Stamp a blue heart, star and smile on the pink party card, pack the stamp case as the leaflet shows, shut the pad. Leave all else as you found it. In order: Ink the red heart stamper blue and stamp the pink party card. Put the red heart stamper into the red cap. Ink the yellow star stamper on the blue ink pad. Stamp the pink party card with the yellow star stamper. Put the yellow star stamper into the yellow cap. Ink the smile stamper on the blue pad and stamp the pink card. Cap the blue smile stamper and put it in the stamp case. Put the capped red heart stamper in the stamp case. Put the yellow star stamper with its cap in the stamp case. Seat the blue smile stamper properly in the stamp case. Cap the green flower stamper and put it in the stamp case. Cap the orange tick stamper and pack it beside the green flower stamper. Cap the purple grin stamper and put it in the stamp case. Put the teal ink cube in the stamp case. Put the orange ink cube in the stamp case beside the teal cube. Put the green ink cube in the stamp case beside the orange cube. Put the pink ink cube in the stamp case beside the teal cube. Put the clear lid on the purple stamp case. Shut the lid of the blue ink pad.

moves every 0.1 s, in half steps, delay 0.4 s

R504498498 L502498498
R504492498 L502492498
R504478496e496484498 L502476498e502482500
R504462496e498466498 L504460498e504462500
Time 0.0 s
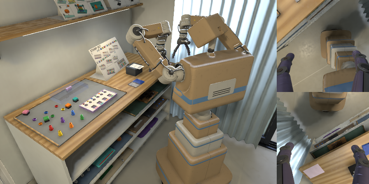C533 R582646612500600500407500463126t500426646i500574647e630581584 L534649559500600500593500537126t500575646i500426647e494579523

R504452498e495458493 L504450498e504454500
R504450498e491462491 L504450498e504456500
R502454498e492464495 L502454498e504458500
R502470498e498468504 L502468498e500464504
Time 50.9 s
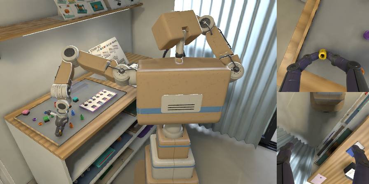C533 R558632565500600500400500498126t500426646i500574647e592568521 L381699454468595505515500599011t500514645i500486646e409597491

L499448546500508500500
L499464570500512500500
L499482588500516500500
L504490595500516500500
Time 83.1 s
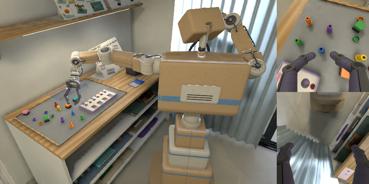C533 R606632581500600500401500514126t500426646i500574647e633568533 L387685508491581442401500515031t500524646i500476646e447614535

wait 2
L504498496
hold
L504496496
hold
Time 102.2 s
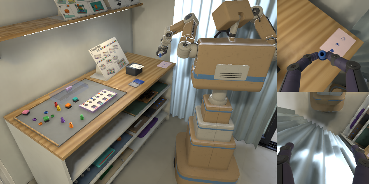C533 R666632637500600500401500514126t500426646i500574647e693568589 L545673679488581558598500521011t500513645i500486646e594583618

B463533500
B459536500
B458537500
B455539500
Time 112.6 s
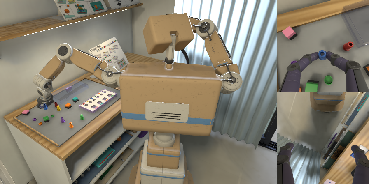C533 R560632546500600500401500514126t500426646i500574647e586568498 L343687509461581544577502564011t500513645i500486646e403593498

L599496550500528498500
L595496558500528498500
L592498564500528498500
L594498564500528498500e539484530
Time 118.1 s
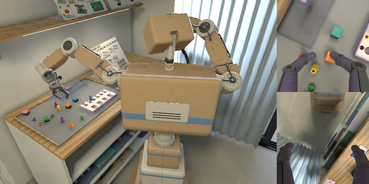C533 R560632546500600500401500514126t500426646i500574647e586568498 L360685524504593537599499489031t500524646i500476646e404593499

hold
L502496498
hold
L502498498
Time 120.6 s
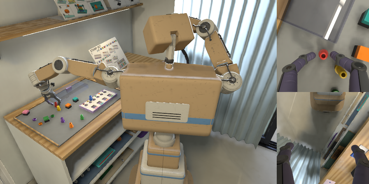C533 R560632546500600500401500514126t500426646i500574647e586568498 L349698525505595532599500487032t500525646i500476647e396609490

Lt500496500i500505500
Lt500496500i500505500
Lt500496500i500505500
Lt500496500i500505500
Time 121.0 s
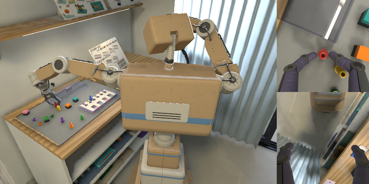C533 R560632546500600500401500514126t500426646i500574647e586568498 L349698525505595532599500487023t500520646i500480646e396609490

Lt500496500i500505500
Lt500498500i500504499
Lt500493497i500513495
L502492496t500487494i500521490
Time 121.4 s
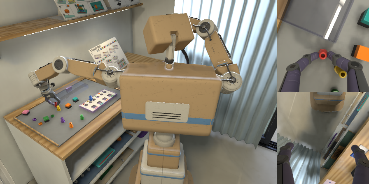C533 R560632546500600500401500514126t500426646i500574647e586568498 L349698525505595532599500487014t500516646i500485647e396609490

L502476496t500484492i500523488
L506456499t500484493i500524489
L522442498502498500500
L541438496500494500500i500523489e532434541
L569456495500488500500e552426562
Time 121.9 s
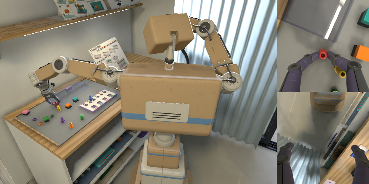C533 R560632546500600500401500514126t500426646i500574647e586568498 L349697525505595532599500487011t500515645i500487646e396608490

L595480494500482500500
L605494493498482500500
L609496493498482498500
L609496497498480498500
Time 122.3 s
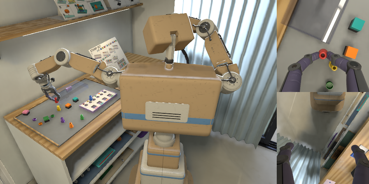C533 R560632546500600500401500514126t500426646i500574647e586568498 L354686525503594533600501490010t500514645i500487646e404593500

L608496501498482498500e572470544
L605496499500482498500
L597496492500482498500
L578498488498486498500
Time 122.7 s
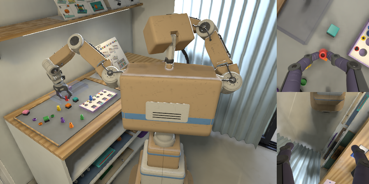C533 R560632546500600500401500514126t500426646i500574647e586568498 L377685524497594533600501505010t500514645i500487646e421584515

L551498489498492498500
L527498493
L508498497
L502496498500500498500
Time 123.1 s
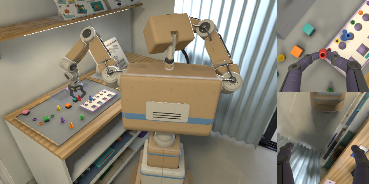C533 R560632546500600500401500514126t500426646i500574647e586568498 L398684524492594533598501519010t500514645i500487646e435579521

L502496498500500498500
hold
L502500496
L502512496500500502500
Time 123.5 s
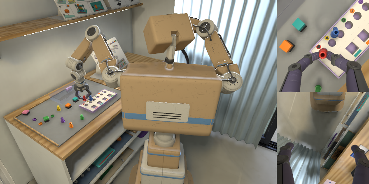C533 R560632546500600500401500514126t500426646i500574647e586568498 L403685523493594532598500521010t500514645i500487646e437579522

L504526496
L504536496500500504500
L504538496
L502530496500500502500
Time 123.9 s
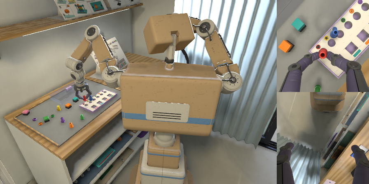C533 R560632546500600500401500514126t500426646i500574647e586568498 L403685523493594532598500521010t500514645i500487646e436580522

L500520496
L502516496
L502512498
L502506498
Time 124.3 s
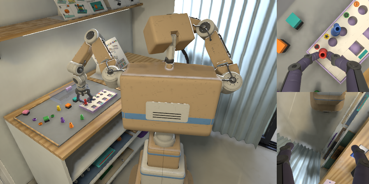C533 R560632546500600500401500514126t500426646i500574647e586568498 L403694523491594532598502521010t500514645i500487646e434587525

hold
hold
L500498498
hold
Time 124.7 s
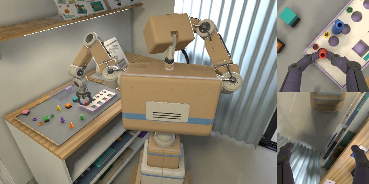C533 R560632546500600500401500514126t500426646i500574647e586568498 L403697522491595531598502521010t500514645i500487646e433589525

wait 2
Lt500487495i500521490
Lt500495498i500509497
Lt500501500i500499500
Lt500503500i500497500
Lt500505500i500496500
Lt500508501i500493500
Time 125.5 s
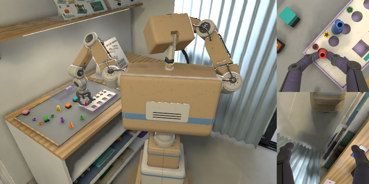C533 R560632546500600500401500514126t500426646i500574647e586568498 L403697522491594531598502521010t500514645i500487646e433589525

Lt500509501i500492500
L500498496t500509501i500491500
Lt500508501
Lt500505502i500499500
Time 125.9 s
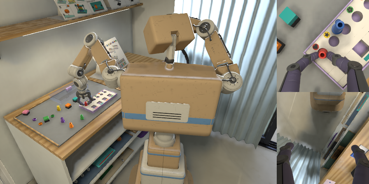C533 R560632546500600500401500514126t500426646i500574647e586568498 L403697522491594531598502521017t500517645i500484646e433589525

L502496498t500498500i500508498
L504482498t500489497i500521493
L502464498t500480493i500531487
L498442498t500502501i500495502
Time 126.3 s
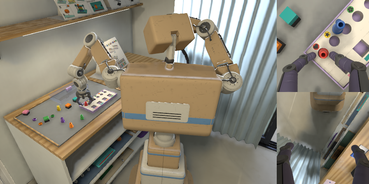C533 R560632546500600500401500514126t500426646i500574647e586568498 L403697522491594531598502521030t500523645i500476646e432589525

L490428497t500509503i500485505
L462440496496500500500t500512504i500481507
L428466493492500497500
L409486483492500495500
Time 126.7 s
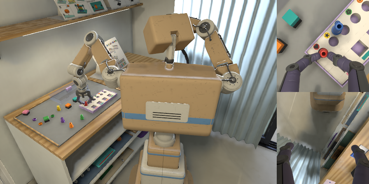C533 R560632546500600500401500514126t500426646i500574647e586568498 L403692522491594531598502521000t500510642i500497639e435584524

L407494468492500497500t500501500i500498500
L411496465492500499500i500499500e437516465
L411496471492500497500t500502500i500499500e438518461
L410496477490498497500i500499500e438524459
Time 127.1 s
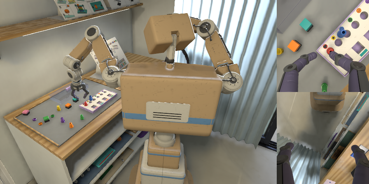C533 R560632546500600500401500514126t500426646i500574647e586568498 L392682521492596528598502521028t500523646i500478647e431581520

L412498479490498499500t500501500
L431504483494500499500
L453510487
L479506494500500502500
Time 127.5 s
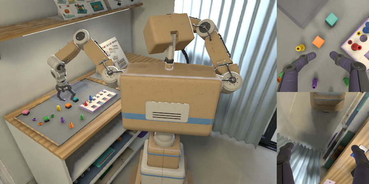C533 R560632546500600500401500514126t500426646i500574647e586568498 L372683515496598521598500521030t500524646i500477647e417585511

hold
L500496498
hold
hold
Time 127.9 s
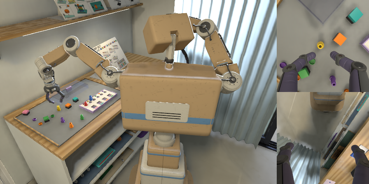C533 R560632546500600500401500514126t500426646i500574647e587568498 L358685512497599517598499521032t500525646i500476647e409590505

L502512502
L501530508
L501542510
L501548506
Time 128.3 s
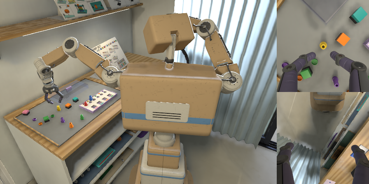C533 R560632546500600500401500514126t500426646i500574647e586568498 L357685512497598517598500521032t500525646i500476647e409590505

L502540502
L502528500
L502512500
hold
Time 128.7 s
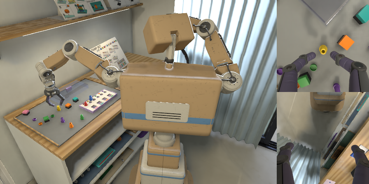C533 R560632546500600500401500514126t500426646i500574647e586568498 L357695514497599517598500521032t500525646i500476647e407595505

hold
hold
hold
hold
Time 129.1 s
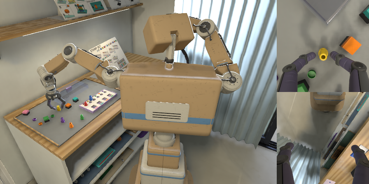C533 R560632546500600500401500514126t500426646i500574647e587568498 L357698514496598517598500521032t500525646i500476647e406598505

L502498498
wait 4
L502494498t500495500i500505500
hold
Li500505500
Lt500495500i500505500
Li500505500
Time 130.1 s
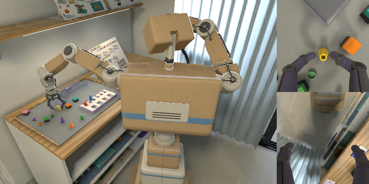C533 R560632546500600500401500514126t500426646i500574647e586568498 L357698514496598517598500521031t500524646i500476647e406598505

Lt500495500i500505500
Lt500495500i500505500
Lt500499500i500502500
Lt500494498i500510496
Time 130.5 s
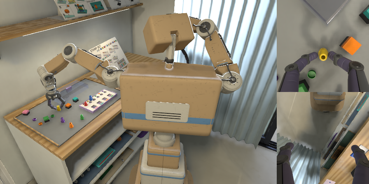C533 R560632546500600500401500514126t500426646i500574647e586568498 L357698514496598517598500521019t500518646i500482647e406598505

Lt500489495i500519491
Lt500484493i500524488
L502500498t500485493
L502502498t500484493i500523489
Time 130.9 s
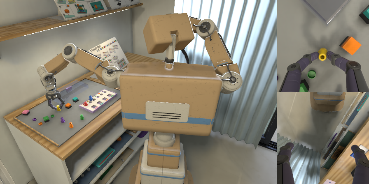C533 R560632546500600500401500514126t500426646i500574647e586568498 L357698514496598517598500521014t500516646i500484647e406598505

L502506498
L502510496
hold
hold
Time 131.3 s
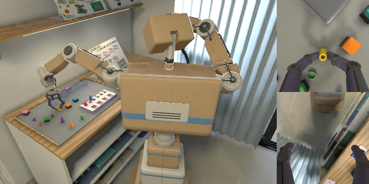C533 R560632546500600500401500514126t500426646i500574647e586568498 L357699514496598517598500521011t500514646i500486646e406599505

L502502498
L502496498
L502496498
hold
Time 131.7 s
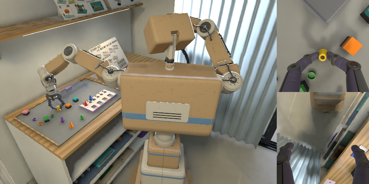C533 R560632546500600500401500514126t500426646i500574647e586568498 L357699514496598517598500521011t500514645i500486646e406599505

hold
L502478498
L506458499
L528448505500502500500e526462517
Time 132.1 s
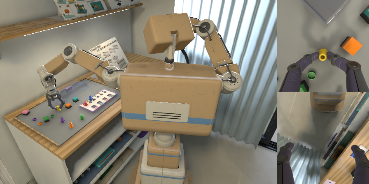C533 R560632546500600500401500514126t500426646i500574647e586568498 L357699514496598517598500521011t500514645i500486646e406599505

L553448515500506500500e543454531
L576462524500508500500e556462544
L590480527500508500500e565472551
L594490528500508500500e567480549
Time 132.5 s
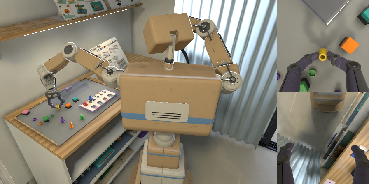C533 R560632546500600500401500514126t500426646i500574647e586568498 L358694515496598517598500521011t500514645i500486646e409594507

L593490530500510500500e570482543
L595490530500510498500e574482540
L597490530500510498500e575484534
L592490528498510500500e576486528
